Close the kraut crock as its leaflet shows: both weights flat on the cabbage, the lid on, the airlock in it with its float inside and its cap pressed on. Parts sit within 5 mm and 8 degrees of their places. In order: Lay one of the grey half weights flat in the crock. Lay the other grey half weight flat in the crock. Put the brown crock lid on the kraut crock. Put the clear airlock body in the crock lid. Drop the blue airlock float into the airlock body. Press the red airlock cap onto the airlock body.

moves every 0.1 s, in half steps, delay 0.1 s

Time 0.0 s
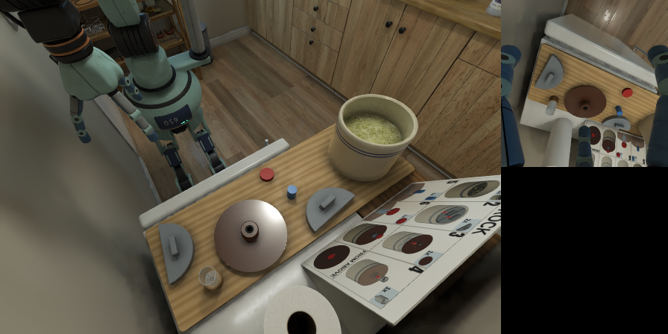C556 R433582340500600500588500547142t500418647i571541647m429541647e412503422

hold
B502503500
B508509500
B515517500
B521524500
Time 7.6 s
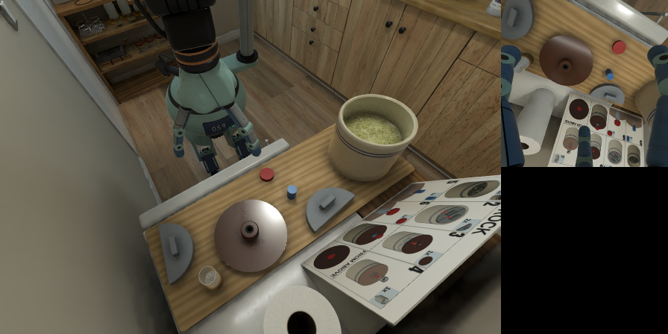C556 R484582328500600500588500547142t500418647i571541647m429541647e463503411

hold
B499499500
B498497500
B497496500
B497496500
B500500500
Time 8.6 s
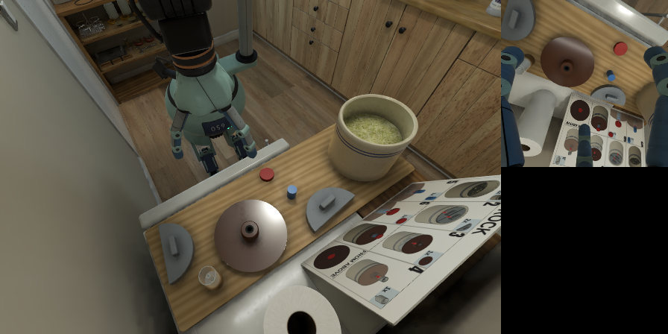C556 R482584327500600500588500547141t500421647i568539648m432539648e462503410

R469528471t500503499i498499499m502499499
R465536463500504500500t500505499i497498498m503498498
R460540458t500511500i492495499m508496499
R453542454t500506502i493496502m507496502
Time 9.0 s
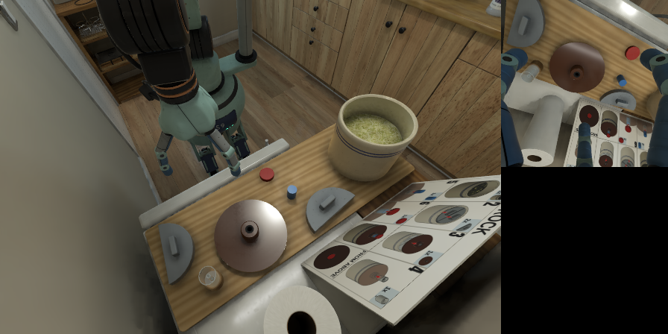C556 R475590321500600501589499545131t500426647i563536647m437536647e461505404

R453542454498504501500t500499500i499500500m501500500
R454542456t500506499i494497499m506497499
R454542456500504500500t500508499i493496499m507496499
R454544456500504500500t500510499i492495499m508495499
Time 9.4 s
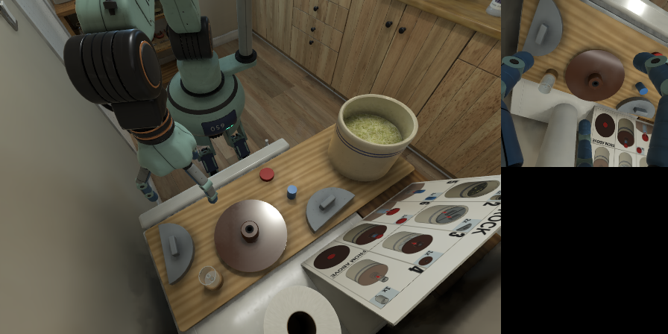C556 R464599311500600500590500543115t500434647i556532647m444533647e460509394

R455542454t500508500i491494500m509494500
R454540456498504501500t500506500i490494500m510494500
R454540456t500506500i490494500m510494500
R454542456500504500500t500506500i490494500m510494500
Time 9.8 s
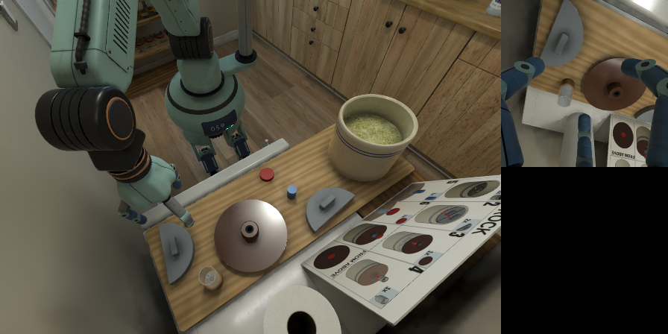C556 R454609301500600500591500541091t500443647i545526647m455526647e457515384

R464550465t500507500i490495500m510494500
R473560476498502501500t500508500m507496500
R487556488t500511500i495498500m505498500
R495546496t500512500i496497500m504498500
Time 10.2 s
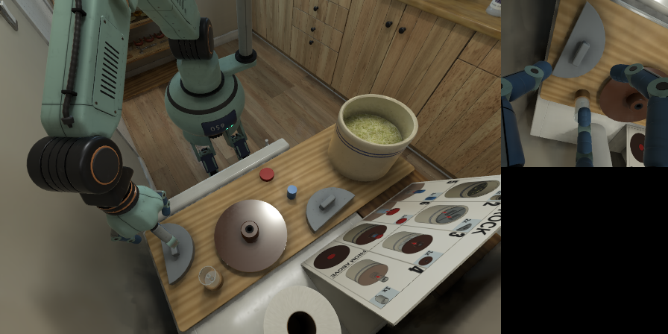C556 R446622294500600500592500539067t500454647i534520647m466520647e453524373

R499534502t500504499i493496498m507496498
R501522502t500511497i482489494m518489494
R500510500t500503500i497498500m503498500
Rt500510498i493496498m507496498
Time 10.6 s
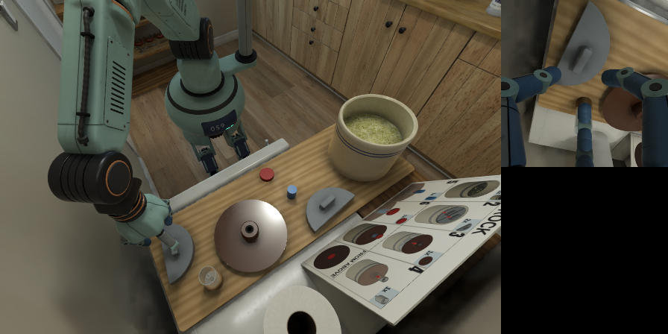C556 R446627294500600500592500539043t500465645i523513644m477513644e453525372

Rt500498502i509505503m491505503
hold
Rt500496501
R502502501
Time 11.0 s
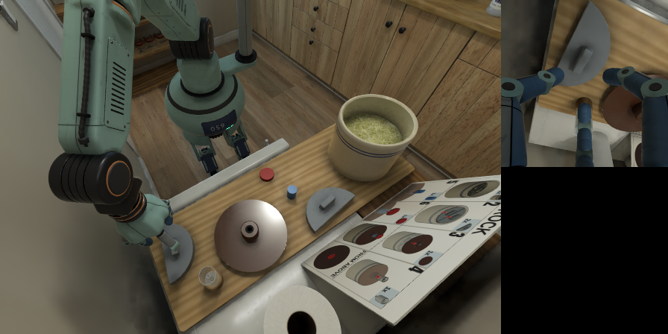C556 R446627294500600500592500539054t500464647i530517647m470517647e453525372

R501506502
R502514501
R502522501
R500530500
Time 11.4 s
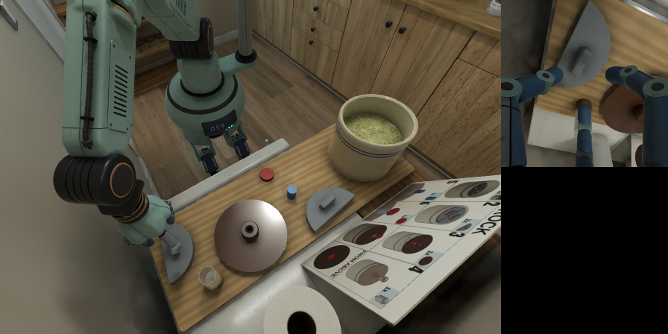C556 R447629294500600500592500539055t500464646i531518647m469518647e453526371

R500536500
R501544498
R502548499
R502546499
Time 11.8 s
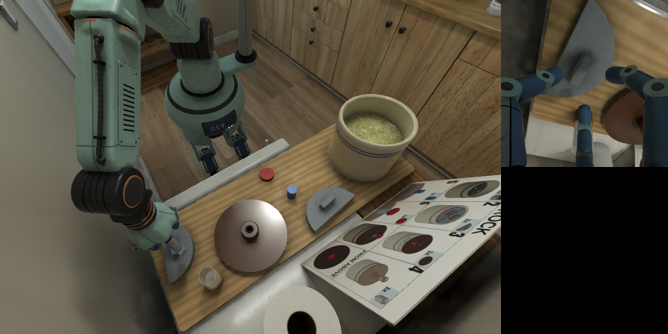C556 R447638294500600500592500539055t500464646i531518647m469518647e453529368

R500542500500502500500
R499532502
R499526502
R499518502
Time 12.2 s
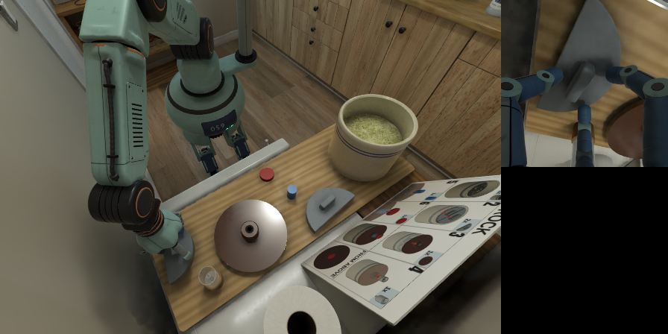C556 R447647294500600500592500538055t500464646i531518647m469518647e453533364

R500512500
hold
R500506500
Ri500501500m499501500
hold
hold
Ri501501501m499501501
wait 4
R498502499t500502500i499500501m501500501
R496500499i497498500m503498500
